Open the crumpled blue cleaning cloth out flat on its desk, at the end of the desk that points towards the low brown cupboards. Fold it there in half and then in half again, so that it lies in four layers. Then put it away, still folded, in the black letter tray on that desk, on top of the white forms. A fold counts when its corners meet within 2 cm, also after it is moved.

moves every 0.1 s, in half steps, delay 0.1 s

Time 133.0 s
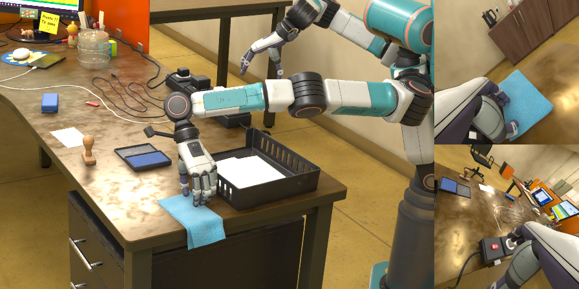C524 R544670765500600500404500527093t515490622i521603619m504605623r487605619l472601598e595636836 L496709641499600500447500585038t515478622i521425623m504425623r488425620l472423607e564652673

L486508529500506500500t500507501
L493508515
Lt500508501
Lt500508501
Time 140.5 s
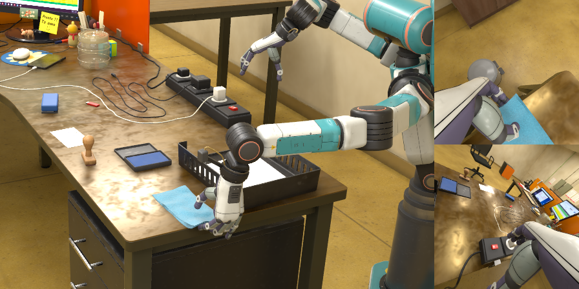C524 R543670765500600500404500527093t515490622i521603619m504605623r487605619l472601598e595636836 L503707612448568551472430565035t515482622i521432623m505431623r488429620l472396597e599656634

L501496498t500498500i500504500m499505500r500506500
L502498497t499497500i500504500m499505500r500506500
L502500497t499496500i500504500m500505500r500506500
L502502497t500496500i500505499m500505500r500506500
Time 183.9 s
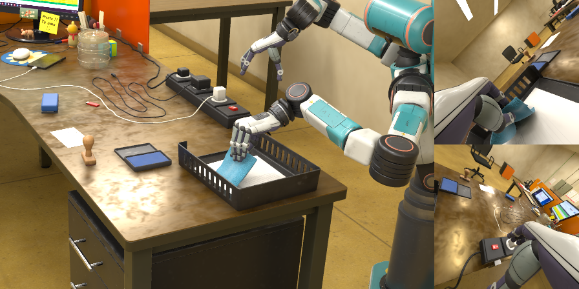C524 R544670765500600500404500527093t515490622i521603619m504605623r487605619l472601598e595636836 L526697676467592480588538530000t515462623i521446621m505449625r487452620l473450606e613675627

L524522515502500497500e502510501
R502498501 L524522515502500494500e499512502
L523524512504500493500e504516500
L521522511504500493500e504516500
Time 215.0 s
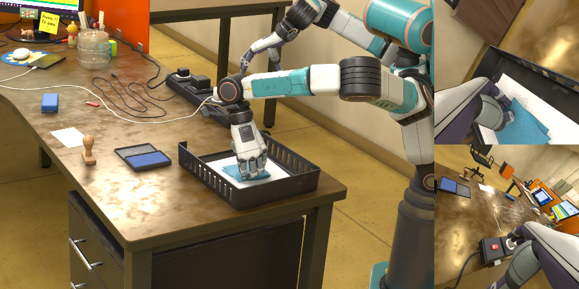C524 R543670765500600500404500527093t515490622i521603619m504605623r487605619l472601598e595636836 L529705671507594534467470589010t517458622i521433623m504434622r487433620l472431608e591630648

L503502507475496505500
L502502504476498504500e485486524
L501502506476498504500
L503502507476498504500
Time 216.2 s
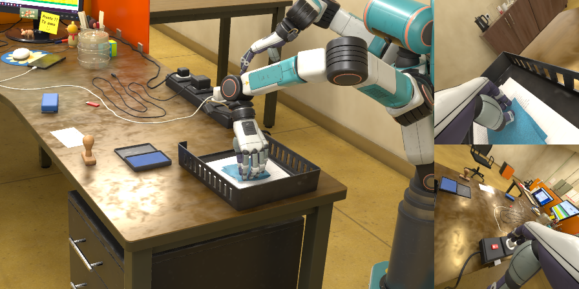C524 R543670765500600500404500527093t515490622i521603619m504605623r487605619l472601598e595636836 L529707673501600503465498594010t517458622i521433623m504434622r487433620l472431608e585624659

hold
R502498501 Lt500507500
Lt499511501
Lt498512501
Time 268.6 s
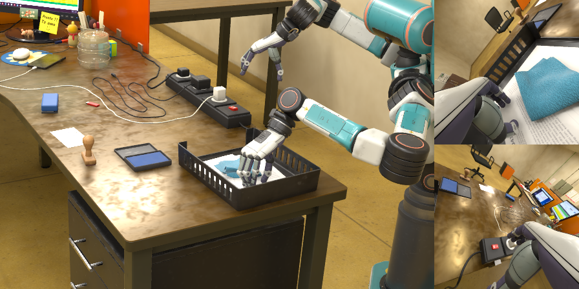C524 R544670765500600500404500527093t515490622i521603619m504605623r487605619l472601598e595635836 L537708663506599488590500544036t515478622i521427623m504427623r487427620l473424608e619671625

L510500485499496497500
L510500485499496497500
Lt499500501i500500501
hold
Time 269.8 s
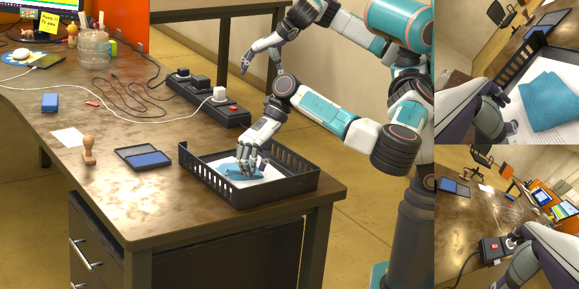C524 R544670765500600500404500527093t515490622i521603619m504605623r487605619l472601598e596635836 L533700666511599489587496549036t515478622i521427623m504427623r487426620l473426608e610664628

L452500548503494492500e436448540
L452500548503496492500
L451500549502496494500
L455502547502494494500
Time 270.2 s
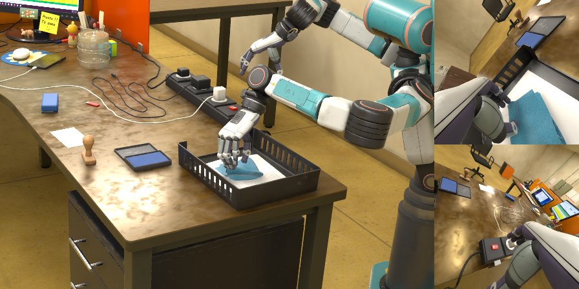C524 R543670765500600500404500527093t515490622i521603619m504605623r487605619l472601598e595635836 L522700677517598491585490552036t515478622i521427623m504427623r487426620l472425608e595653636

L472500532
hold
hold
hold
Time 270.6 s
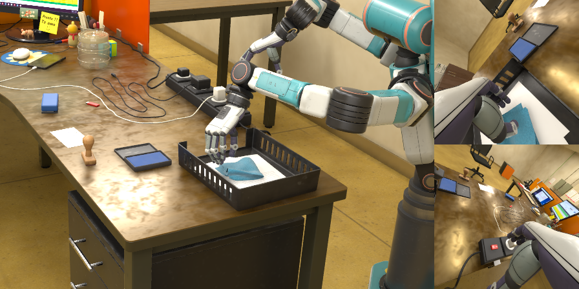C524 R543670765500600500404500527093t515490622i521603619m504605623r487605619l472601598e595635836 L516701684521597492583487555036t515478622i521427623m504427623r487426620l472425608e587649643

R502500501 L500498500
R501500503 L499500502
hold
L501498503
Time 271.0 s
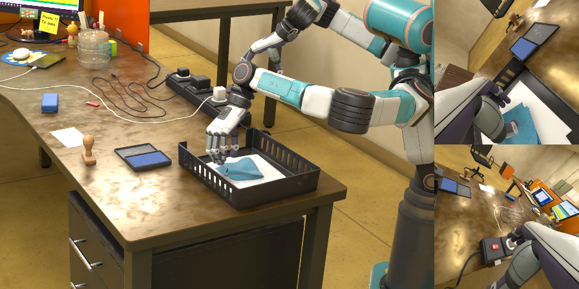C524 R543670765500600500404500527093t515490622i521603619m504605623r487605619l472601598e595635836 L516701683520598492583487555036t515478622i521427623m504427623r487426620l472425608e588649643

Lt499507500i501503500m500503501
R500500500
Li501503500m500503501
Li500503500m500503501
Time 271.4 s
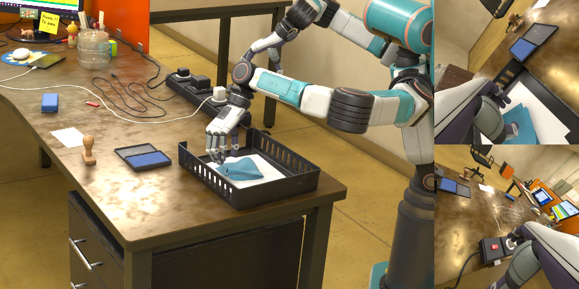C524 R543670765500600500404500527093t515490622i521603619m504605623r487605619l472601598e595635836 L516701684520598492583487555038t514482622i522429623m504429624r487426620l472425608e587649643

L502498497i500503500m500504500
Li500503500m500505500
R501498498 Li500503500m500505499
Li500503500m500505499
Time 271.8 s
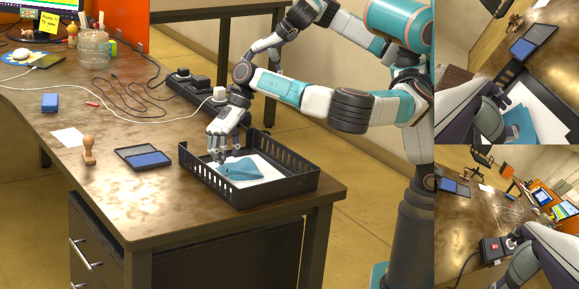C524 R543670765500600500404500527093t515490622i521603619m504605623r487605619l472601598e596635836 L516701684520598492583487555037t514485622i522432623m504433624r487426620l472425608e587649643

Li500503500m500505499
Li500503500
Li500503500
L501498503i500503500
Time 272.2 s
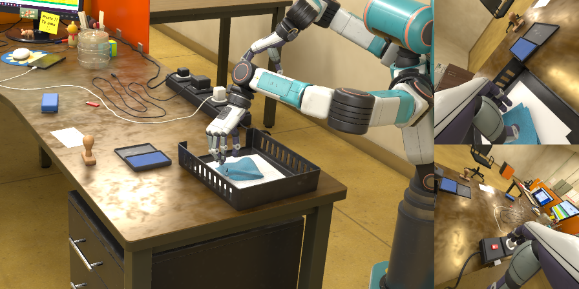C524 R543670765500600500404500527093t515490622i521603619m504605623r487605619l472601598e595635836 L516701683520598492583487555032t514485622i522436623m504440623r487426620l472425608e587649643

Li499503499
Li499505499m500496500
hold
R500500500
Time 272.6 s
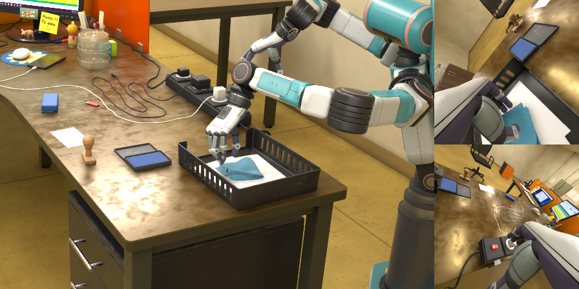C524 R543670765500600500404500527093t515490622i521603619m504605623r487605619l472601598e595635836 L516701684520598492583487555030t514485622i521440622m504439623r487426620l472425608e587649643

Li500502500m500497500
Lm500497500
Lm500497500
Lm500496500
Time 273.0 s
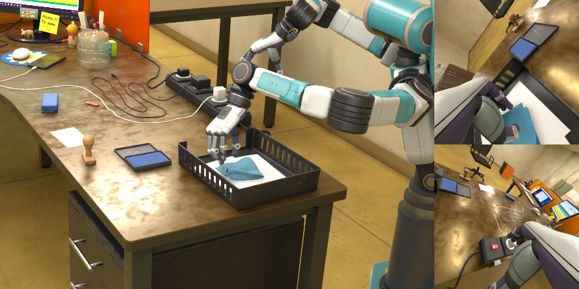C524 R543670765500600500404500527093t515490622i521603619m504605623r487605619l472601598e595635836 L516701684520598492583487555031t514485622i521443622m504434623r487426620l472425608e587649643

Lm500496500
Lm500496500
Lm500496500
hold
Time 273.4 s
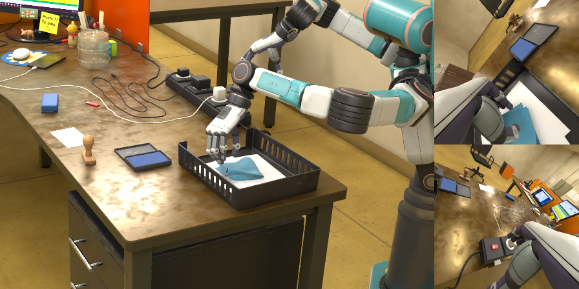C524 R543670765500600500404500527093t515490622i521603619m504605623r487605619l472601598e595635836 L516701684520598492583487555034t514485622i521444621m504429623r487426620l472425608e587649643

hold
L495512504493492496500
L487526508485486493500
L490530508489490495500
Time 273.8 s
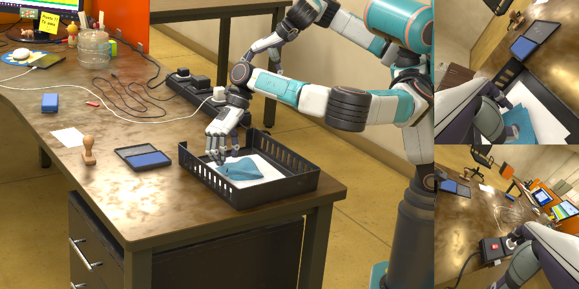C524 R543670765500600500404500527093t515490622i521603619m504605623r487605619l472601598e595635836 L515704684524596488579488559034t514485622i521444621m504427623r487426620l472425608e583648647

L499524502497496498500
L503514499
R503496499 L500508500
L500506500
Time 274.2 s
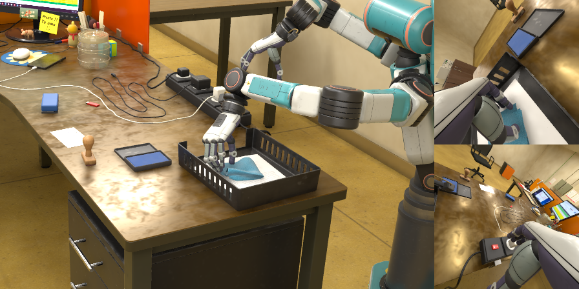C524 R544670765500600500404500527093t515490622i521603619m504605623r487605619l472601598e595635835 L515707684525596487578488561034t514485622i521444621m504427623r487426620l472425608e582649648

L499504502
R502500501 L501502503
hold
hold
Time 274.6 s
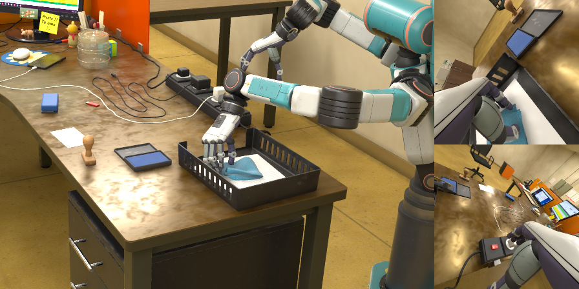C524 R543670765500600500404500527093t515490622i521603619m504605623r487605619l472601598e596635836 L515708685525596487578488561034t514485622i521445621m504427623r487426620l472425608e582649648

hold
Lt501490500
Lt502488500
hold
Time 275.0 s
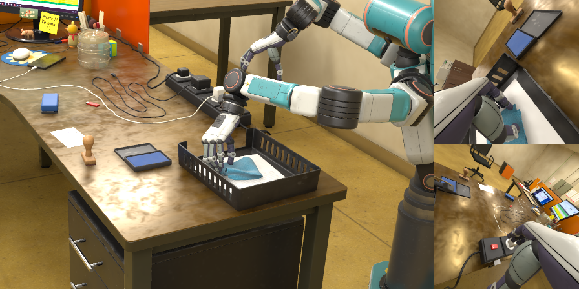C524 R543670766500600500404500527093t515490622i521603619m504605623r487605619l472601598e596635836 L514708685524596487578488561030t514481622i521445621m504427623r487426620l472425608e582649649

hold
hold
hold
hold
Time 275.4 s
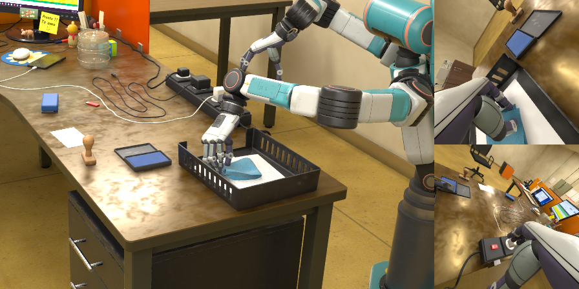C524 R543670766500600500404500527093t515490622i521603619m504605623r487605619l472601598e596635836 L514708685525596487578488561024t515475622i521444621m504427623r487426620l472425608e581649649

R502498497 L504502498
hold
L502502497
hold
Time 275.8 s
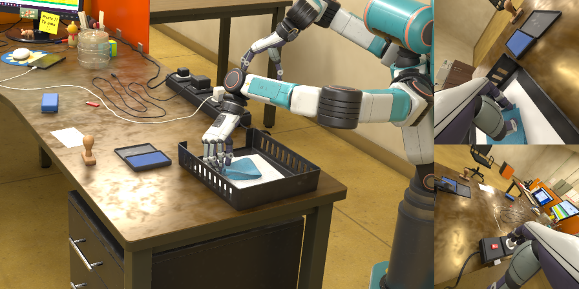C524 R544670765500600500404500527093t515490622i521603619m504605623r487605619l472601598e596635836 L515708685524596487578488561024t515474622i521444621m504427623r487426620l472425608e582649648

L502502497
hold
L501498498
L503494499
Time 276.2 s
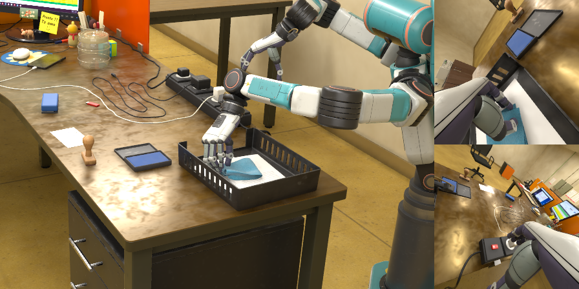C524 R543670765500600500404500527093t515490622i521603619m504605623r487605619l472601598e595635836 L515708685525596487578488561024t516474622i521444621m504427623r487426620l472425608e582649648

L502488501
L502478501e500488504
L504468500e504484500
L512458496e510484495
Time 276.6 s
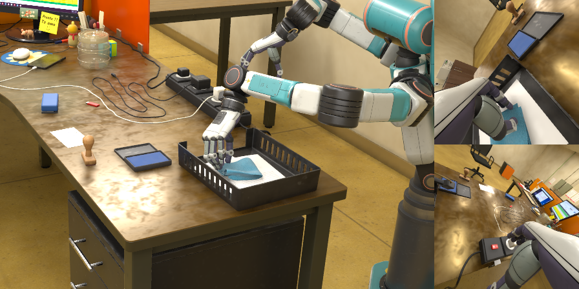C524 R543670765500600500404500527093t515490622i521603619m504605623r487605619l472601598e595635836 L515704685525596487578488561023t516473622i521444621m504427623r487426620l472425608e582647648

L517464492e514492490
R500500500
hold
L500498500
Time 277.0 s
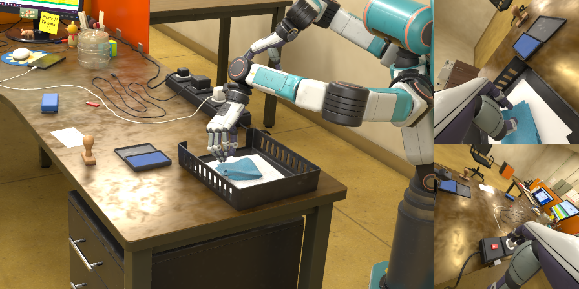C524 R543670765500600500404500527093t515490622i521603619m504605623r487605619l472601598e595636836 L517699684525596487578488561023t516473622i521444621m504427623r487426620l472425608e584646647

hold
L499500502
L495502504
R499500502 L503490499
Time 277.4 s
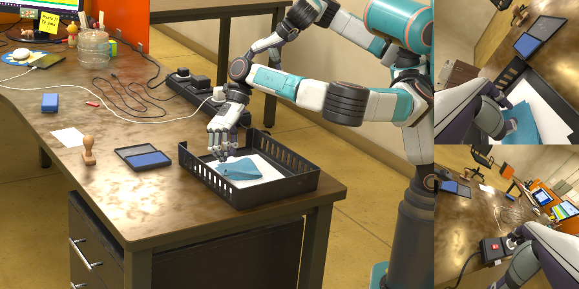C524 R544670765500600500404500527093t515490622i521603619m504605623r487605619l472601598e595636836 L517699684525596487578488561023t516473622i521444621m504427623r487426620l472425608e584646647

R501500503 L521472490
L522472488
L510486495
L501498498
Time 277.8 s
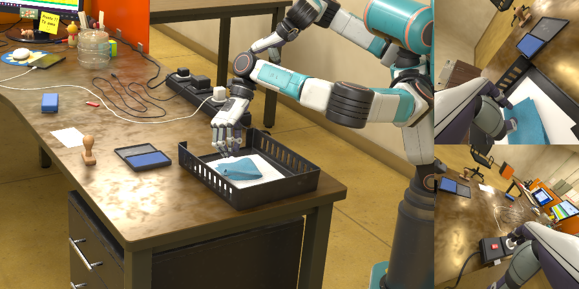C524 R543670765500600500404500527093t515490622i521603619m504605623r487605619l472601598e595636836 L520695682525596487578488561023t516473622i521444621m504427623r487426620l472425608e587646645

hold
R501498498
hold
L503498499t499499500i500496501m500505500r500506500l500504500
L509472497t499503500i500486502m500502500r500503500l500502500
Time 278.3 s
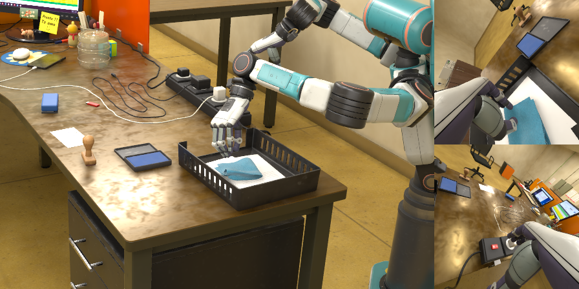C524 R543670765500600500404500527093t515490622i521603619m504605623r487605619l472601598e595636836 L520695682525596487578488561023t516473622i521444621m504427623r487426620l472425608e586646645

L522434492t499506500i500484501m500498500r500498500l500498500
L535416482502502504500t500510500i500484501m500492500r500492500l500493499
L546422470506506509500t500511500i500486500m500489500r500489500l500491499
L553434458511508512500t500511500i500487500m500489500r500489500l500490498
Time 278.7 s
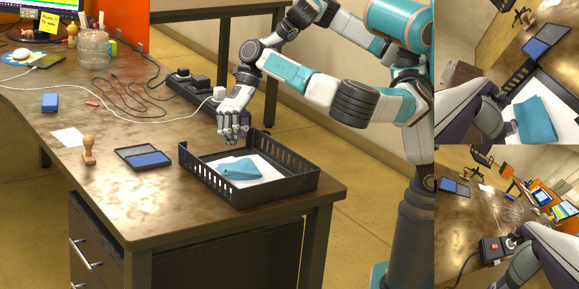C524 R544670766500600500404500527093t515490622i521603619m504605623r487605619l472601598e596636836 L524684680523596487579489560036t515478622i521428623m504426623r487426620l472424607e590645642

L560440451513508513500t500512500i500488500m500489500r500489500l500491498
L560444451510508514500t500510500i500490499m500491500r500490500l500491497
L556446453510508514500
L550454459510508511500m500497500
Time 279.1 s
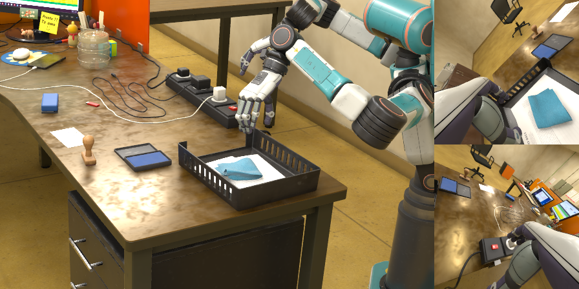C524 R543670765500600500404500527093t515490622i521603619m504605623r487605619l472601598e595636836 L537669669511599495584493554066t515493622i521412623m504412623r487411620l472411604e607655630

L540464468507506507500
L522478481502504504500
L509490494
L503498499500500500500
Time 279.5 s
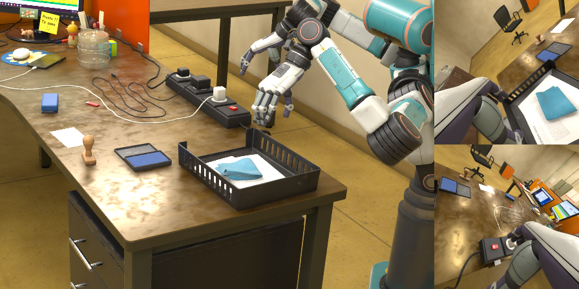C524 R543670765500600500404500527093t515490622i521603619m504605623r487605619l472601598e595636836 L544663663506600500587495550070t515495622i521410623m504410623r487409620l472409604e611659627

hold
hold
hold
hold
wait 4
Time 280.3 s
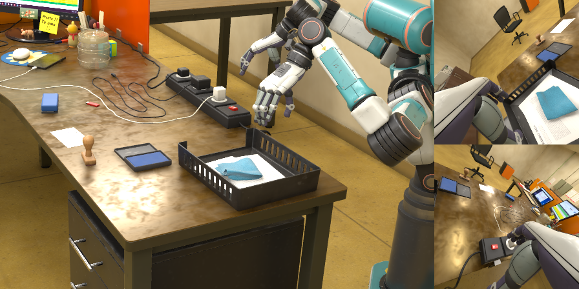C524 R543670765500600500404500527093t515490622i521603619m504605623r487605619l472601598e595636836 L544662663506600500586495550070t515495622i521410623m504410623r487409620l472409604e611660627

hold
hold
R502498501 L500498500
hold
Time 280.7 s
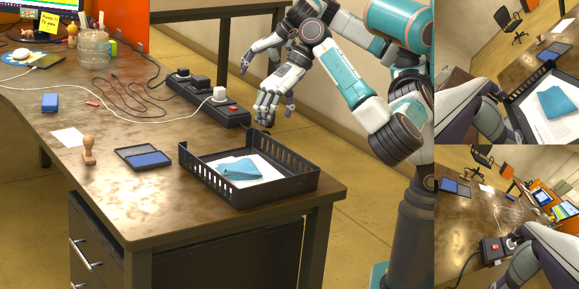C524 R544670765500600500404500527093t515490622i521603619m504605623r487605619l472601598e595636836 L544662663506600500586495550070t515495622i521410623m504410623r487409620l472409604e612660627

hold
hold
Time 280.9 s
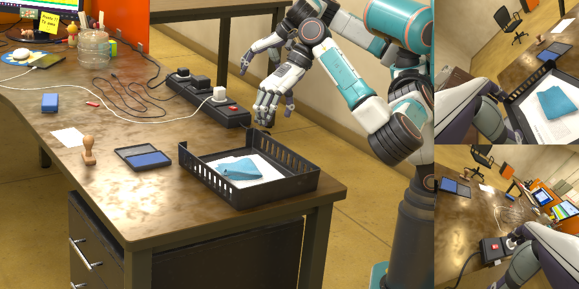C524 R543670765500600500404500527093t515490622i521603619m504605623r487605619l472601598e595636836 L544662663506600500586495550070t515495622i521410623m504410623r487409620l472409604e612659627

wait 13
R503498499
L502500501
L500500500
done
